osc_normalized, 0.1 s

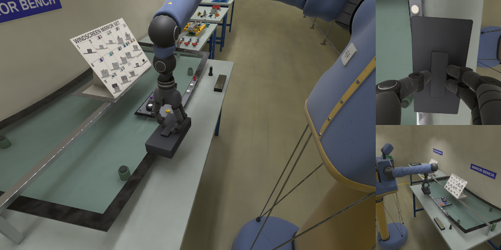R 658 -76 174, -1 1 -100, -99 15 1, 28, tips 0 -25 176, 15 25 178, -15 25 178. Base. Camera 444 540 701, 17 -76 -63, -98 -22 0

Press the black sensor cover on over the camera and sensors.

[0.075, -0.129, 0.002, 0.000, 0.000, 0.000, 0.82, 0.000, 0.000, 0.000, 0.000, 0.000, 0.000, 0.000, 0.000, 0.000, 0.000, 0.000, 0.000]
